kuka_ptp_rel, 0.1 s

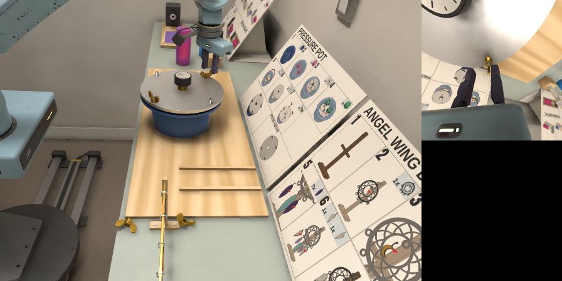R joints 8 47 39 74 -53 81 -29, 653 132 156, 0 0 -100, -62 78 0, 30. Torso joints 447. Base. Camera 565 -737 549, 11 79 -60, 99 -8 8

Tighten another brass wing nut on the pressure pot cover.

PTP_REL {A1 -0.14, A2 0.24, A3 -0.09, A4 0.42, A5 0.04, A6 -0.73, A7 0.63}
